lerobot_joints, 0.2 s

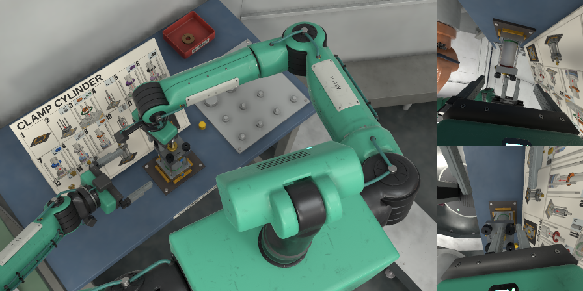R joints 78 13 -93 99 -103 86 -24, 501 48 151, 0 -1 -100, 93 36 0, 27. L joints 44 64 -84 114 -5 21 55, 464 134 137, 26 -94 -21, 96 26 0, 110. Torso joints 763. Base. Camera -90 230 1436, 36 -22 -91, -46 -89 4
{"right_j1.pos": 77.6, "right_j2.pos": 12.9, "right_j3.pos": -93.3, "right_j4.pos": 98.7, "right_j5.pos": -103.2, "right_j6.pos": 86.2, "right_j7.pos": -24.4, "right_grip.pos": 25, "left_j1.pos": 44.2, "left_j2.pos": 63.7, "left_j3.pos": -84.3, "left_j4.pos": 113.9, "left_j5.pos": -4.9, "left_j6.pos": 20.8, "left_j7.pos": 54.7, "left_grip.pos": 100, "t1.pos": 762.8, "forward.pos": 0.0, "left.pos": 0.0, "turn_left.pos": 0.0}

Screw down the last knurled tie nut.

{"right_j1.pos": 77.6, "right_j2.pos": 12.8, "right_j3.pos": -93.2, "right_j4.pos": 98.6, "right_j5.pos": -103.2, "right_j6.pos": 86.2, "right_j7.pos": -24.3, "right_grip.pos": 25, "left_j1.pos": 44.3, "left_j2.pos": 63.7, "left_j3.pos": -84.4, "left_j4.pos": 113.9, "left_j5.pos": -4.9, "left_j6.pos": 20.7, "left_j7.pos": 54.7, "left_grip.pos": 100, "t1.pos": 762.8, "forward.pos": 0.0, "left.pos": 0.2, "turn_left.pos": 0.0}
